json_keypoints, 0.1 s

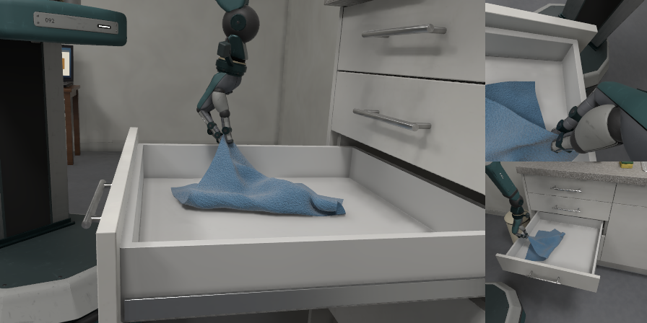R 462 160 574, 46 -6 -89, -89 -5 -46, 0, tips 13 39 126, 22 49 125, 4 50 127. Camera 972 -556 738, -53 82 -23, 83 55 5
{"arm": {"points": [406.7, 167.2, 680.1, 471.0, 160.8, 578.5, 453.2, 159.7, 569.3], "thumb": [13.4, 38.5, 126.3], "index": [22.4, 49.1, 125.3], "middle": [4.4, 49.9, 126.9]}}

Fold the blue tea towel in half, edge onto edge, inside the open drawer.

{"arm": {"points": [416.7, 154.1, 668.8, 474.9, 150.4, 563.4, 456.7, 148.3, 555.3], "thumb": [16.7, 58.8, 120.1], "index": [20.4, 40.3, 122.4], "middle": [4.5, 42.7, 123.8]}}
